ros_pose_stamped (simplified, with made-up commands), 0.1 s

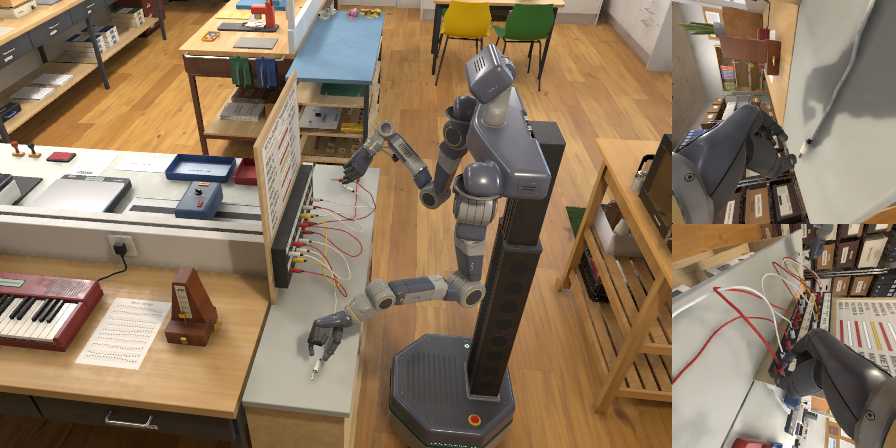R 477 -287 140, 71 -3 -71, 3 100 0, 2, tips 13 35 124, 16 59 125, 7 45 63, -10 42 56, -22 42 51. L 475 463 48, 24 67 -70, -97 22 -11, 13, tips 15 -27 124, 15 -66 125, 7 -44 75, -10 -40 66, -22 -39 59. Base. Camera 316 1390 1222, 9 -79 -61, -99 -11 -1
right_pose: {position: {x: 0.4769, y: -0.2867, z: 0.1398}, orientation: {x: 0.015, y: 0.924, z: -0.009, w: 0.382}}
right_gripper: {position: 0.0023}
right_thumb: {thumb_x: 0.0133, thumb_y: 0.0347, thumb_z: 0.1241}
right_index: {index_x: 0.0157, index_y: 0.0588, index_z: 0.1253}
right_middle: {middle_x: 0.0068, middle_y: 0.0452, middle_z: 0.0625}
right_ring: {ring_x: -0.0104, ring_y: 0.0425, ring_z: 0.0561}
right_little: {little_x: -0.0219, little_y: 0.0419, little_z: 0.0507}
left_pose: {position: {x: 0.4754, y: 0.4634, z: 0.0482}, orientation: {x: -0.591, y: 0.707, z: 0.197, w: 0.333}}
left_gripper: {position: 0.0130}
left_thumb: {thumb_x: 0.0153, thumb_y: -0.0270, thumb_z: 0.1245}
left_index: {index_x: 0.0152, index_y: -0.0663, index_z: 0.1252}
left_middle: {middle_x: 0.0065, middle_y: -0.0438, middle_z: 0.0745}
left_ring: {ring_x: -0.0100, ring_y: -0.0398, ring_z: 0.0656}
left_little: {little_x: -0.0215, little_y: -0.0388, little_z: 0.0592}
base: {forward: 0.0000, left: 0.0000, turn_left: 0.000}

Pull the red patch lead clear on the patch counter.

right_pose: {position: {x: 0.4887, y: -0.2630, z: 0.1874}, orientation: {x: 0.014, y: 0.924, z: -0.006, w: 0.383}}
right_gripper: {position: 0.0000}
right_thumb: {thumb_x: 0.0143, thumb_y: 0.0428, thumb_z: 0.1221}
right_index: {index_x: 0.0168, index_y: 0.0512, index_z: 0.1230}
right_middle: {middle_x: 0.0068, middle_y: 0.0452, middle_z: 0.0624}
right_ring: {ring_x: -0.0106, ring_y: 0.0426, ring_z: 0.0559}
right_little: {little_x: -0.0214, little_y: 0.0415, little_z: 0.0511}
left_pose: {position: {x: 0.4755, y: 0.4633, z: 0.0482}, orientation: {x: -0.591, y: 0.708, z: 0.197, w: 0.333}}
left_gripper: {position: 0.0127}
left_thumb: {thumb_x: 0.0157, thumb_y: -0.0273, thumb_z: 0.1239}
left_index: {index_x: 0.0151, index_y: -0.0660, index_z: 0.1251}
left_middle: {middle_x: 0.0065, middle_y: -0.0435, middle_z: 0.0743}
left_ring: {ring_x: -0.0101, ring_y: -0.0398, ring_z: 0.0650}
left_little: {little_x: -0.0212, little_y: -0.0388, little_z: 0.0591}
base: {forward: 0.0002, left: 0.0000, turn_left: 0.000}
